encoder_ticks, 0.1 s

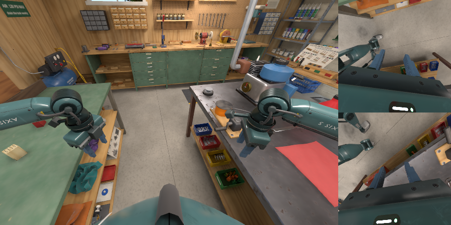R joints 72 67 -73 122 -96 94 -21, 376 -277 192, 0 0 -100, 96 -26 0, 53. L joints 91 67 -95 122 -92 86 -50, 377 271 190, 1 0 -100, 97 -26 1, 52. Torso joints 464. Base. Head 0 40. Camera 114 -1 582, 77 0 -64, 0 -100 0
2868,2811,1214,3441,956,3114,1814,53,3083,2812,961,3441,997,3021,1481,52,464,0,0,2048,2049,2502

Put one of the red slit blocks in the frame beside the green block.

2869,2811,1214,3443,955,3115,1817,53,3083,2814,961,3441,998,3021,1479,52,464,65,-8,2135,2049,2502
